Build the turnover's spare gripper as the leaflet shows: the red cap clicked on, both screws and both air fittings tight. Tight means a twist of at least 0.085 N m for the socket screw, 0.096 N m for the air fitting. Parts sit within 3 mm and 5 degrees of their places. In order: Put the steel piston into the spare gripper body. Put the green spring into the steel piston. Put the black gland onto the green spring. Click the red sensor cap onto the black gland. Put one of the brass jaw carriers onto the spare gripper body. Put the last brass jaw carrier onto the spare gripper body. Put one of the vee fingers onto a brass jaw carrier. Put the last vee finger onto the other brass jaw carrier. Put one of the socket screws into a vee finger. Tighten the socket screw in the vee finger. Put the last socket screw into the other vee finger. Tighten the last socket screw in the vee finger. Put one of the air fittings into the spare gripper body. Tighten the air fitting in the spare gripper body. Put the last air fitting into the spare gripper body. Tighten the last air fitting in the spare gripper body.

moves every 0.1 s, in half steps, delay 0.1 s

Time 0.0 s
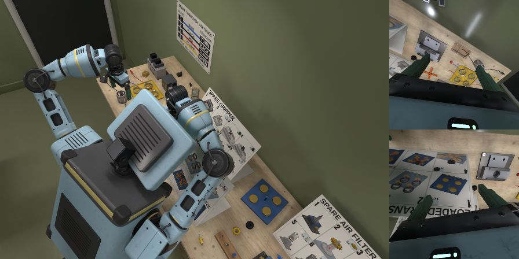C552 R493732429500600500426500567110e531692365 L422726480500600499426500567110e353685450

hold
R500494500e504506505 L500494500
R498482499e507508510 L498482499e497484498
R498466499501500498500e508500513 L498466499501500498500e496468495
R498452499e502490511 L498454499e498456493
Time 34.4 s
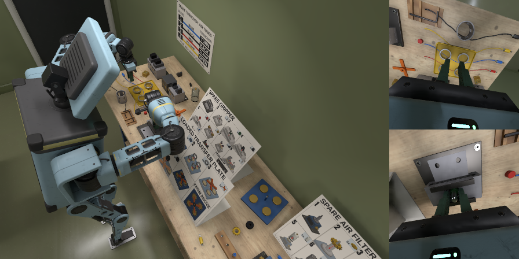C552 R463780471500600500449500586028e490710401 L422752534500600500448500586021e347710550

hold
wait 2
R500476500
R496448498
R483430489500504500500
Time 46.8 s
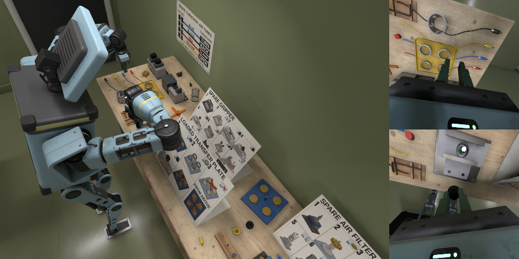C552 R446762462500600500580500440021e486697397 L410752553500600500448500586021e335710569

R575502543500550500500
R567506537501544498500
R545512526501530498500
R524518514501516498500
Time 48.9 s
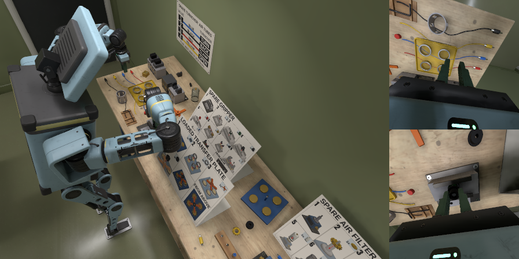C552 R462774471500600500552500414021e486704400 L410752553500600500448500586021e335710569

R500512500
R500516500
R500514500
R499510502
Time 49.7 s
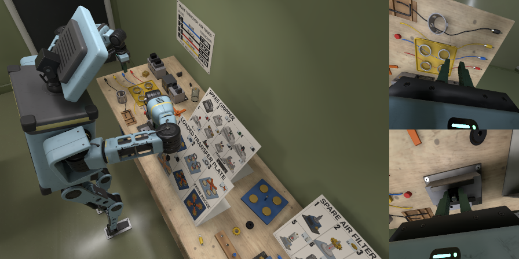C552 R462779471499600500551500414021e486706400 L410752553500600500448500586021e335710569

hold
R500500500500500500510
hold
hold
hold
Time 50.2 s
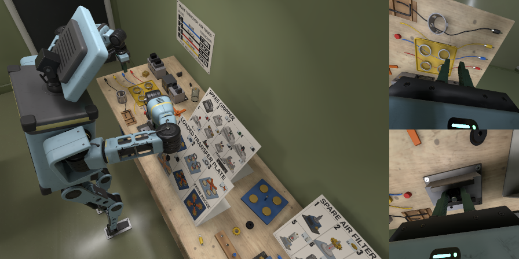C552 R462779471499600500551500414031e486707400 L410752553500600500448500586021e335710569

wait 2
R500478500 L510508483500510500510
R499452497 L524520465500522500500
R500434482 L536528448500532500500
R499432462 L544534437500540500500
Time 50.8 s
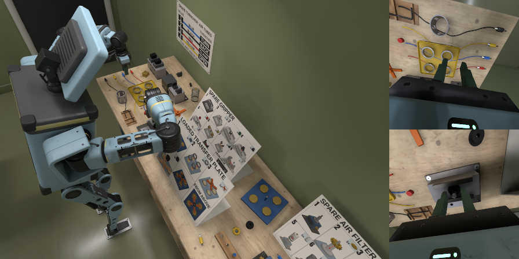C552 R462772471500600500552500414031e486702398 L414755548500600500458500591031e341712569

R496448429 L552540425500546500500
R494468402 L557544419500550500500
R492480387e507482394 L557546414500552500500e588520483
R493484386 L559544415500552500500
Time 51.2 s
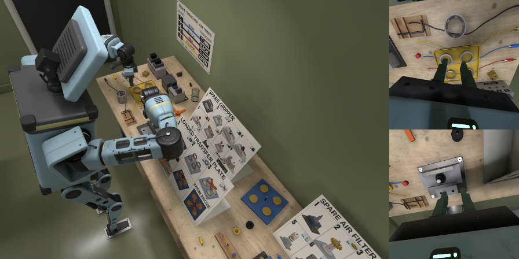C552 R461762454500600500551500414031e488697379 L425764532500600500493500600031e359717567

R496486385 L558542417500552500500
R502486385 L554544420500550500500
R518486389 L548540428501546498500
R534486392 L542532440501538498500
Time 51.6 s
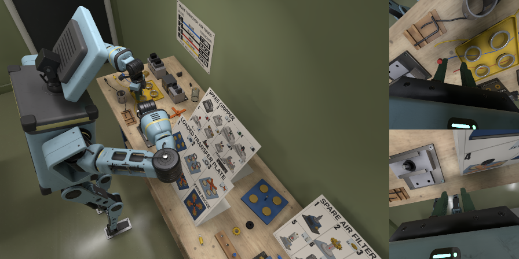C552 R461758429500600500552500414031e484697353 L437774514499600500531500595031e377722559

R550484400e449508380 L530522457500526500500
R561482405e443508393 L519518469500518500500
R561484414 L511508486500510500500
R557488423
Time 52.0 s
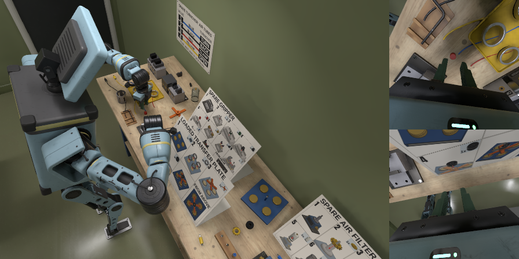C552 R472755407499600500551501414031e473700328 L443779505500600500548500588031e384724555

R547488440
R534492457
R518496476
hold
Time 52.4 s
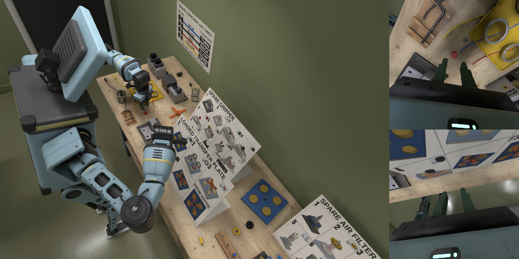C552 R481753395499600500551501414031e466702320 L443779505500600500549500587031e384724555

hold
hold
R500500500
L500504500
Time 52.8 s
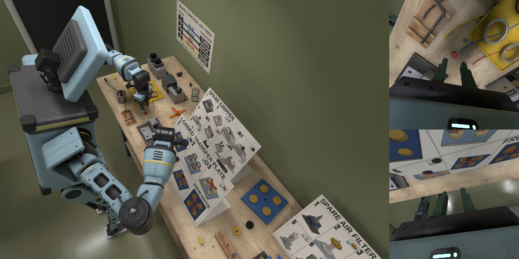C552 R482753395499600500551500414031e466702320 L443779505500600500549500587031e384724555

L498518499
L496534500
L497546501
L499550502e495518497
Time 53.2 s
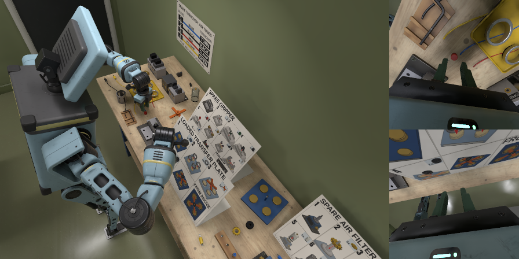C552 R482753395499600500551500414031e466702320 L443782505500600500549500587031e384726554

L500538500e496512498
L500524500e498508499
L501512498
hold
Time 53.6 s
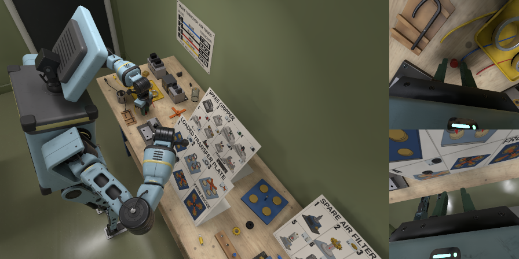C552 R482753395499600500551500414031e466702320 L443791505499600500549500587031e383729554

hold
hold
L500500500501500498469
hold
hold
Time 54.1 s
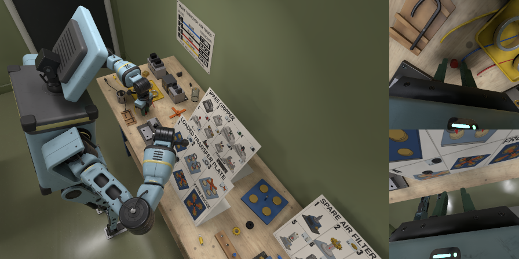C552 R482752395499600500551500414031e466702320 L443791505500600500549500587026e383730554

hold
hold
hold
L500478500
L498454499
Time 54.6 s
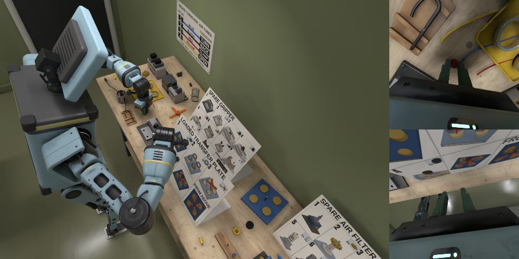C552 R482753395499600500551500414031e466702320 L443791505500600501549499587018e383730554

L498430499
L501418498
L510408485
L519412465
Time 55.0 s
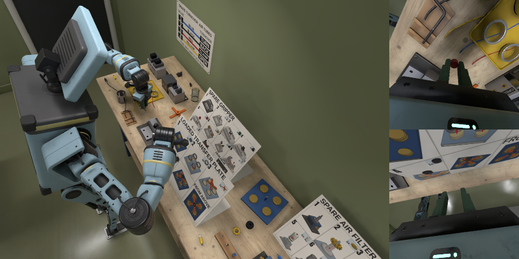C552 R482752395499600500551500414031e466702320 L443775504501600501549499587018e384724555

L534440439e560466462
L549474417e573480444
L555492404e578492431
L554498406498500499500
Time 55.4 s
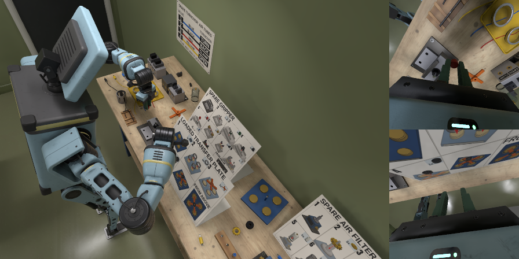C552 R482753395499600500551500414031e466702321 L453764487500600501549500587018e401716543

L548502419
L538506434
L524514458
L512522479
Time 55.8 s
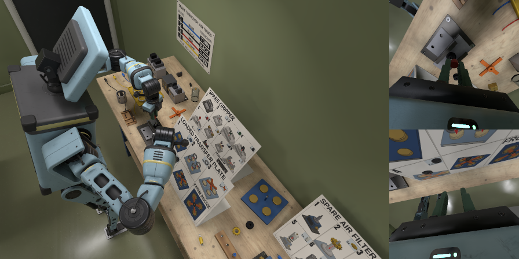C552 R482752395499600500551500414031e466702321 L461765472500600500549500587018e410717531

L505516494
hold
L500500500
hold
L500502500
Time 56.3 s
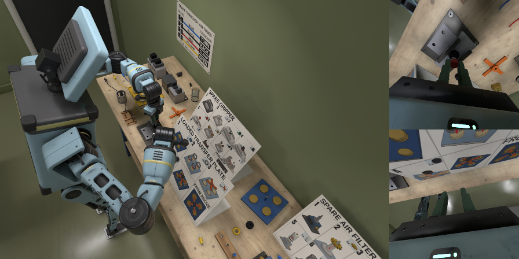C552 R482752395499600500551500414031e466702320 L462767471500600500549500587018e411718530

L500508500
L499514497
L499514497
L500510500
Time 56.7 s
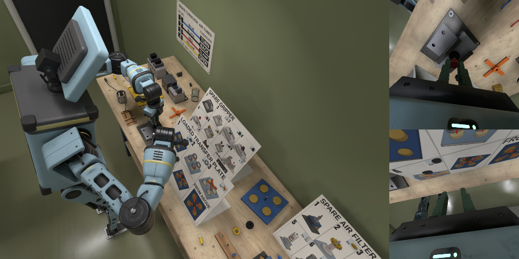C552 R482753395499600500551500414031e466702320 L462769471500600500549500587018e411719530

L500506500
hold
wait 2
L500502500
hold
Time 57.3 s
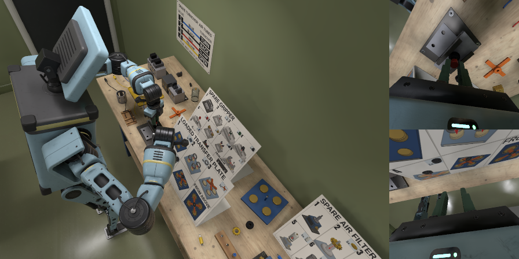C552 R482752395499600500551500414031e466702320 L462770471500600500549500587018e411720529

L499504502
L499506502
L500506500
L500506500
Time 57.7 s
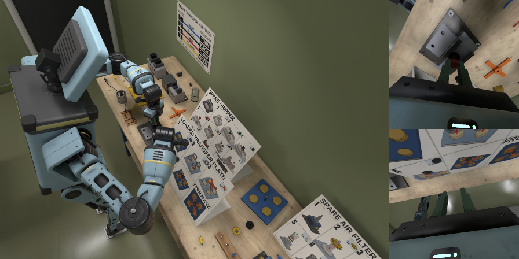C552 R482753395499600500551500414031e466702320 L462771471500600500549500587018e410721530

L500506500
L500506500
L500506500
hold
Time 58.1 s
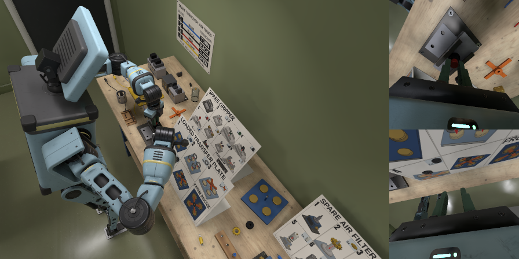C552 R482753395499600500551500414031e466703320 L462773471500600500549500587018e410721529

L500500500
hold
hold
L500504500
L500510500
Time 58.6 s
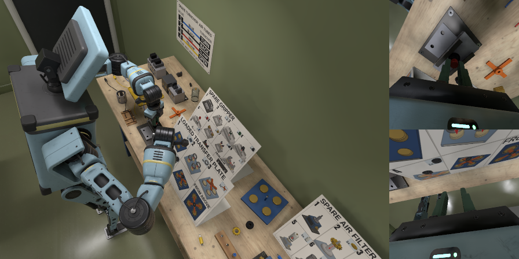C552 R482752395499600500551500414031e466702320 L462773471500600500549500587018e410721529

L500514500
L500516500
L500518500
hold
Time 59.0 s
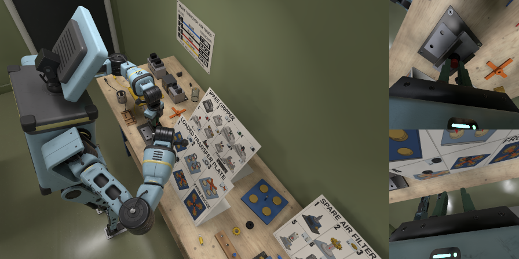C552 R481752395499600500551500414031e466702320 L462773471501600500549500587018e410722529

hold
L499502502
L497492501
L500490500
hold
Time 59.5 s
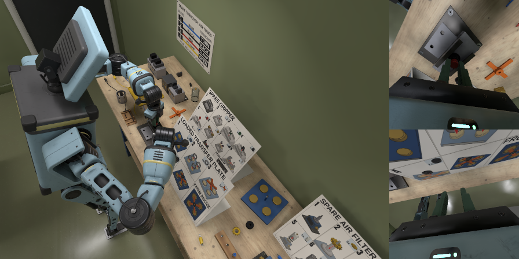C552 R482753395499600500551500414031e466703320 L462773471500600500549500587018e410722530

hold
hold
L500506500
L500510500
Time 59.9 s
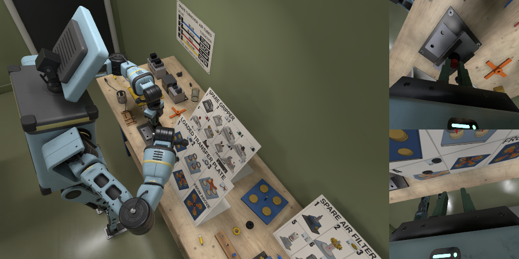C552 R482752395499600500551500414031e466702320 L462772471500600500549500587018e410722529

L500508500
hold
hold
L500502500500502500510
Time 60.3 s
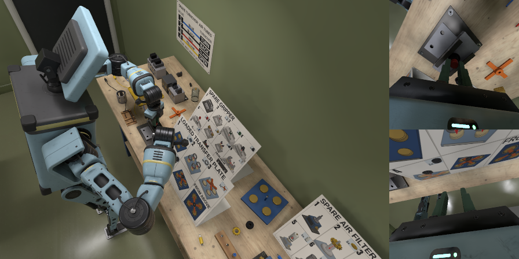C552 R482752395499600500551500414031e466702320 L462774471500600500549500587018e410722529

hold
hold
hold
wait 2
L498480508499500497518e495482511
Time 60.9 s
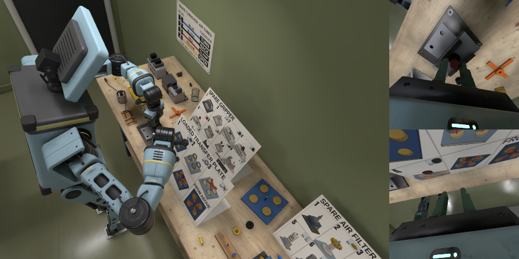C552 R482752395499600500551500414031e466702320 L462774471500600500549500587028e410722529

L494462522497500496500
L487468554496500494500
L479490585496500494500
L474500610496500494500
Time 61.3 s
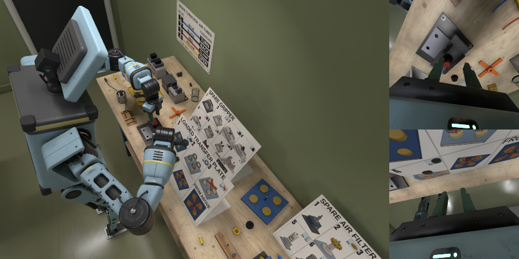C552 R482753395499600500551500414031e466702320 L460768480504600498549500587046e407719535

L471504619497500496500
L471506619497500496500
L470506621496500494500e411498566
L470508621496500494500e410496557
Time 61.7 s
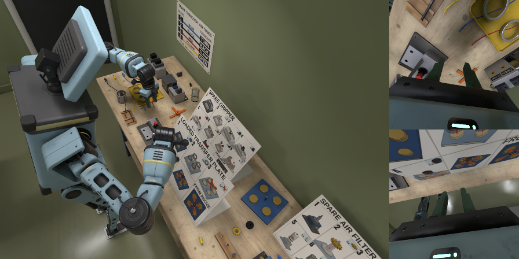C552 R482753395499600500551500414031e466702320 L453769509509599495549500587046e384720555

L472506622498500495500e413498547
L472506622498500495500e417498538
L471506624496500494500e420498532
L470506623496500494500e426498524
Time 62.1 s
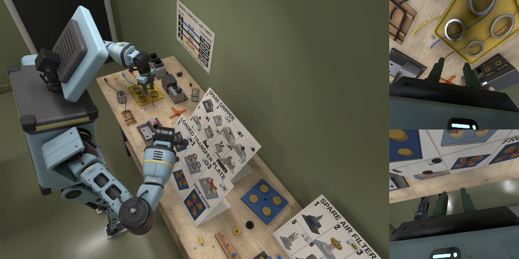C552 R482753395499600500551500414031e466702320 L447771536513599493549500587046e366719564

L470508621498498495500e436498518
L472506622498498495500e445496513
L471508619495500496500e454498509
L472504622496500494500e462496506
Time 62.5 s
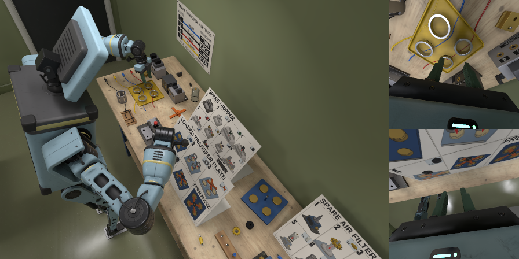C552 R482753395499600500551500414031e466703320 L441772559517598490549500587046e356719567

L473506620499500493500
L476506604498500495500
L480504588498500495500
L485504564498500495500
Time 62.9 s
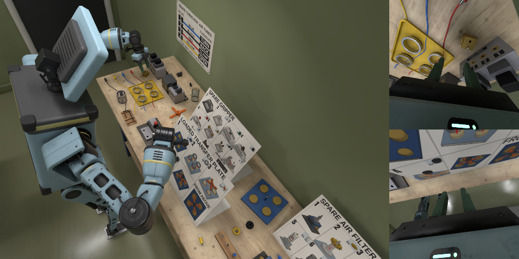C552 R482752395499600500551500414031e466702320 L435773584521597488549500587046e350719568

L490502544498500495500
L496500522
hold
hold
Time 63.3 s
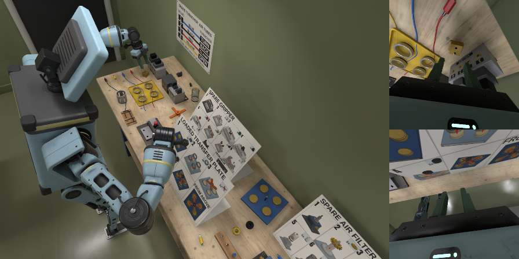C552 R482752395499600500551500414031e466702320 L433774592524596486549500587046e350719568

L499520502500498500500
L496542503
L496556503
L499558502
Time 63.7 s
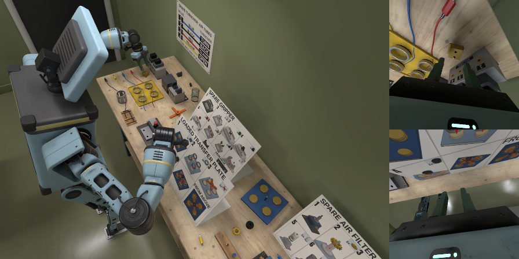C552 R482753395499600500551500414031e466702320 L433781592524596486549500587046e350722567

L500548500
L500530500
L500512500
hold
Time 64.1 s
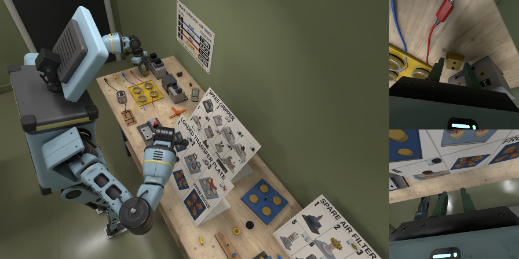C552 R482752395499600500551500414031e466702320 L433789592524596486549500587046e350725567

hold
L500500500500500500460
L500500500500500500460
L500500500500500500460
L500500500500500500466
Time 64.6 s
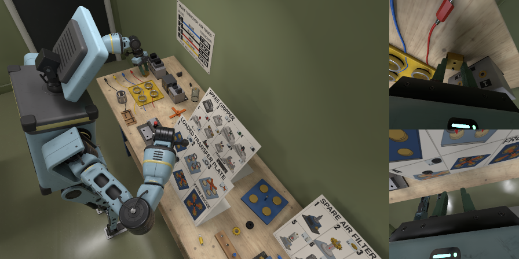C552 R482752395499600500551500414031e466702320 L433789592524596487549500587034e350725567

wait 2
L500478500e496484503
L500452500
L502426496501500498500
L501416485
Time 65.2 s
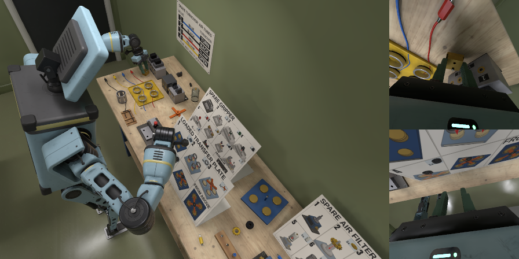C552 R482752395499600500551500414031e466702320 L433782592524596487549500587034e349721568

L502424454
L503444419500502500500
L507472399
L507490388497504501500e490494502
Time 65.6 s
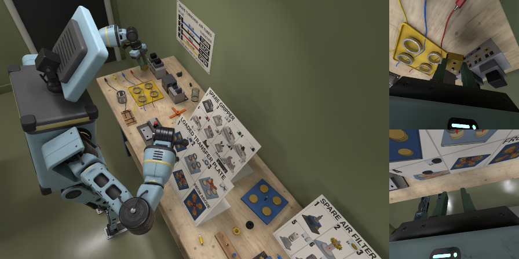C552 R482753395499600500551500414031e466702320 L434767580525596488549499587034e345718568

L508502386
L508500386
L507500393500502500500
L507500403500504500500
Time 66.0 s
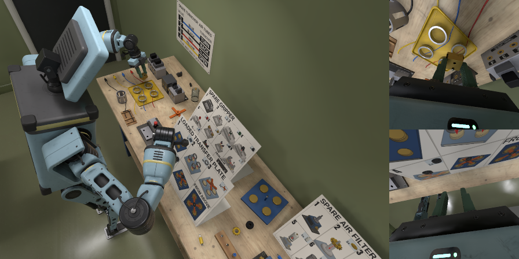C552 R482752395499600500551500414031e466702320 L436767555524596487550500586034e346718568

L506500423
L505500444
L501500470
hold
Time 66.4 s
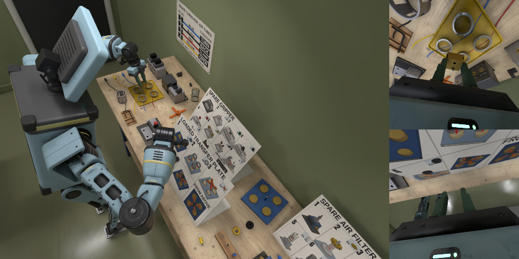C552 R482753395499600500551500414031e466702320 L437767540524596486552499586034e349719568

hold
L500498500
B500500499
B502500492
B505501478
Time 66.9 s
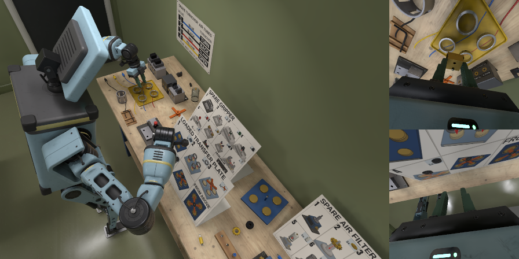C552 R482752395499600500551500414031e466702320 L437767540524596486552500586034e349719568

B508502462
B511502448
B513502439
B514502432
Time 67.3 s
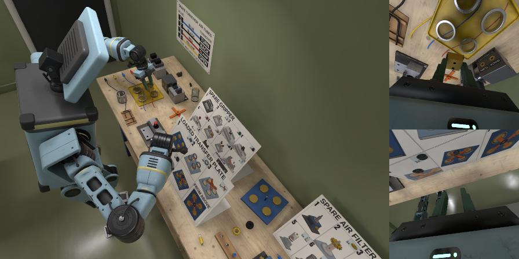C552 R479752383499600500540500408031e452702310 L453767533522596483562500578034e374719572

B514502431
B514502433
B512502439
B510502448
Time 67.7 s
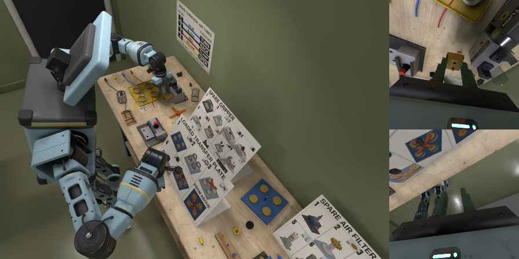C552 R473753365499600500520500402031e431703299 L478767516518596479577500564034e408719571

B508501461
B505501476
hold
hold
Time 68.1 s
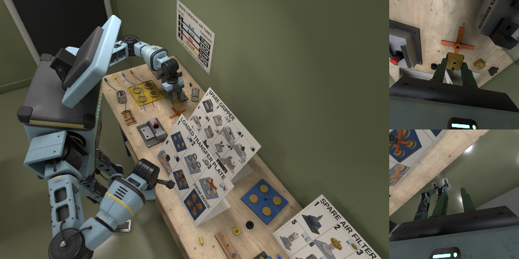C552 R468753357499600500510500401031e422702296 L489767507515596477583500556034e421719569

hold
hold
hold
hold
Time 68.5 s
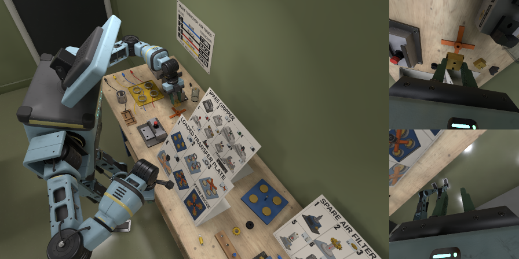C552 R468752357499600500510500401031e422702296 L488767507516596477583500556034e421719569

hold
L498498496
L490498478
L482500458
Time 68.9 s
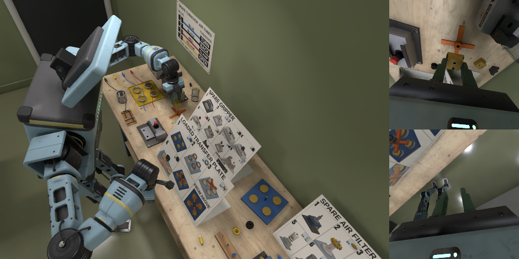C552 R468752357499600500510500401031e422702296 L489767506516596477583500556034e421719569

L475500436500502500500
L469498416
L465498404500504500500
L461500396
